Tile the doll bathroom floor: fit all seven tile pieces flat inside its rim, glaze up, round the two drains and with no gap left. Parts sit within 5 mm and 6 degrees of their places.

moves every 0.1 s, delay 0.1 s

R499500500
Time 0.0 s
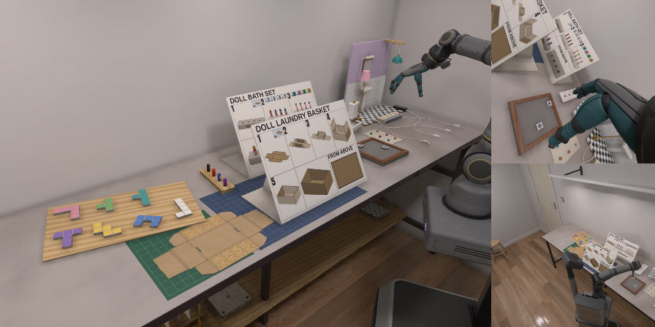C528 R649593574500600500407500538081t513490603i518589604m503589605e690558492

R499498501
R499494501e500494500
R500488501e500488500
R500482500e500481500
R500476500e500478500
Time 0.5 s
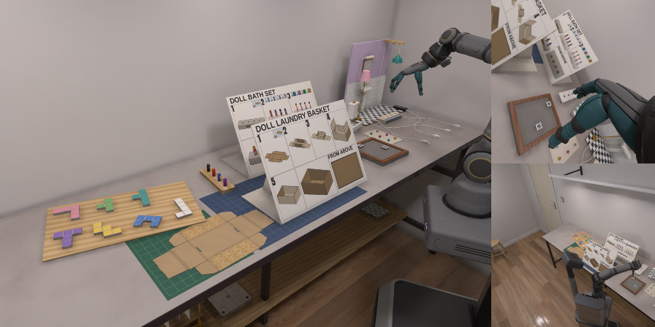C528 R649590574499600500407499538081t513490603i518589604m503589605e689554492

R499470500e499476501
R499471501e499476501
R499474501e499476501
R499476501e500476500
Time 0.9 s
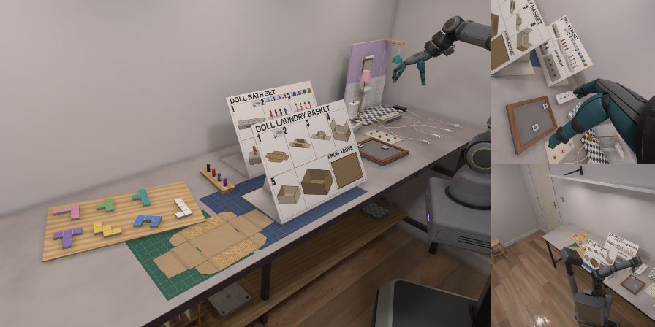C528 R649580574500600500407499538081t513490603i518589604m503589605e689545492

R499476500e500476500
R499477500e500476500
R500478500e500476500
R500477501e500476500
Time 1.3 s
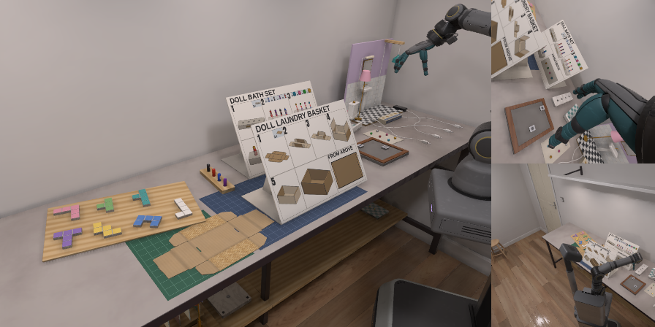C528 R649571574500600500407499538081t513490603i518589604m503589605e689537492

R500475501e500476500
R499476501e500476500
R499477500e500476500
R499477500e500476500
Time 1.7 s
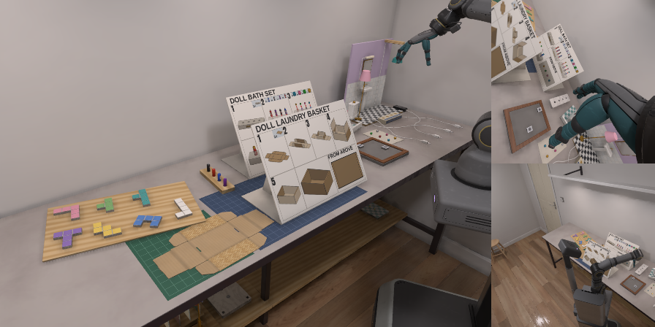C528 R649562574499600500407499538081t513490603i518589604m503589605e689528492

R499475500e500476500
R499475501e500476500
R499476501e500476500
R499477501e500476500
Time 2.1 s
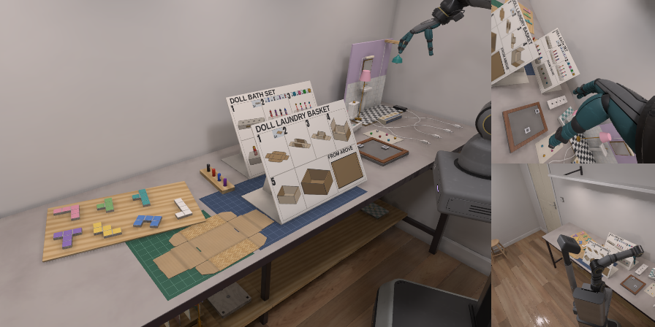C528 R649553574499600500407499538081t513490603i518589604m503589605e689519492

R499478500e501476500
R499482500e501476499
R500488500e501482499
hold
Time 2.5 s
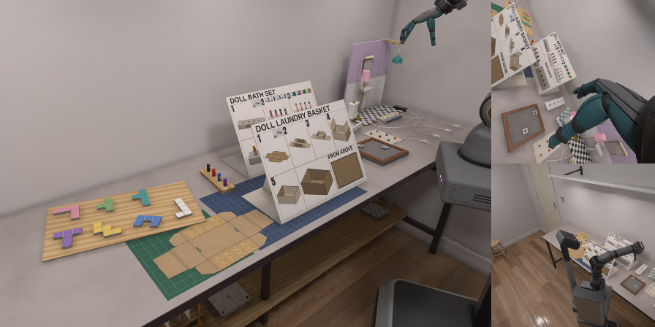C528 R649546574499600500407499538081t513490603i518589604m503589605e689511491

hold
R499499501
hold
hold
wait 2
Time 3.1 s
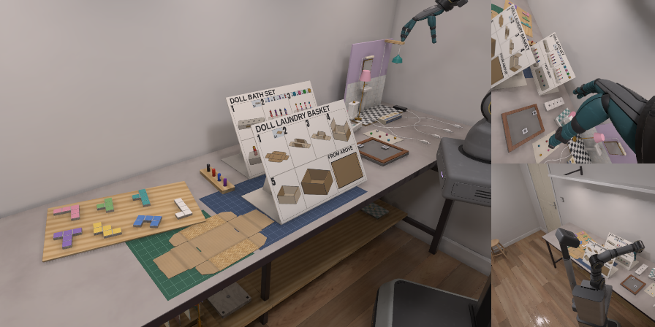C528 R649545574499600500407499538081t513490603i518589604m503589605e689510491

B502504498
B505509496
B508515493
B511520491
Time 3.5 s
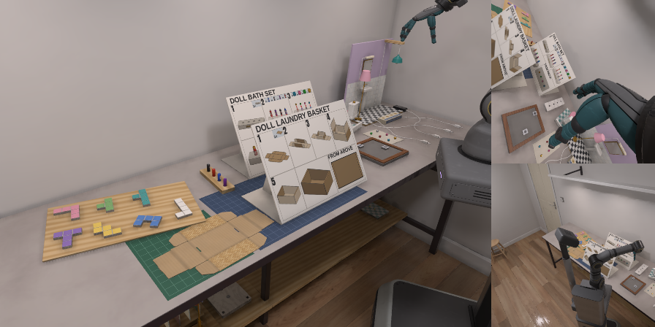C528 R647545572499600500408499539081t513490603i518589604m503589605e686510489

B514526488
B517531486
B520536483
B523540481
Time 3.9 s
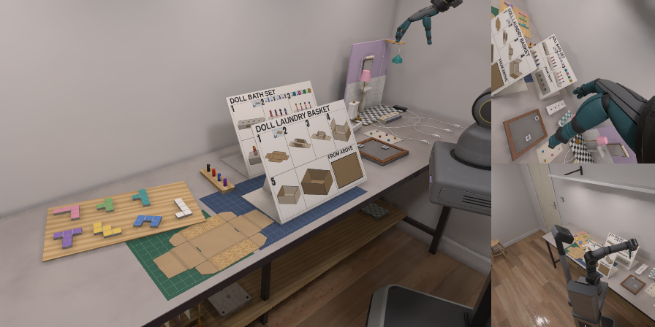C528 R639545565499600500410499543081t513490603i518589604m503589605e675510480

B525545479
B527549477
B529552476
B531555474
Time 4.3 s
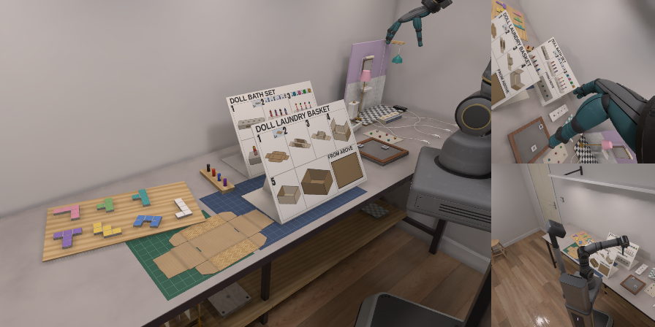C528 R626545553499600500413499549081t513490603i518589604m503589605e656510467

B533558473
B535560472
B535561471
B536563470
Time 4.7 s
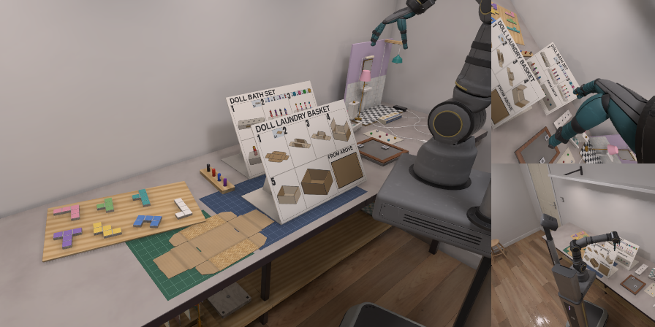C528 R608545541500600500417499556081t513490603i518589604m503589605e631510452

B536564470
B537564470
B536563470
B536563471
